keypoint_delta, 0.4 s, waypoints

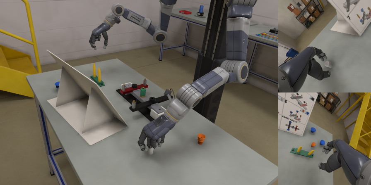R -212 442 1294, 0 100 0, -94 0 -33, 39, tips 15 19 125, 23 73 126, 6 74 125, -10 41 66, -22 39 60. L 77 595 641, 0 100 0, 94 0 33, 42, tips 15 -18 124, 23 -75 126, 7 -75 125, -10 -40 66, -21 -39 59. Base. Camera 635, 2 50 87, 100 -5 0

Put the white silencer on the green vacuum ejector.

R500500500t500500500m500500500r500500499l500500500 L501512501503500500495500497t500500500i500500500m500500500r500500500l500500499 B500500500
